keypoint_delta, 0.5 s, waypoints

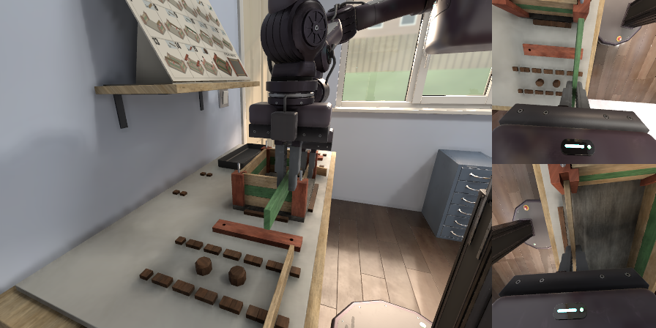R 159 239 574, 0 100 0, -93 0 37, 7. L 62 153 334, 0 100 0, 93 0 -38, 7. Camera 323, -1 34 94, 100 3 0

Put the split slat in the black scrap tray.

R500487500494500503507500498 L500500500494500503506500497
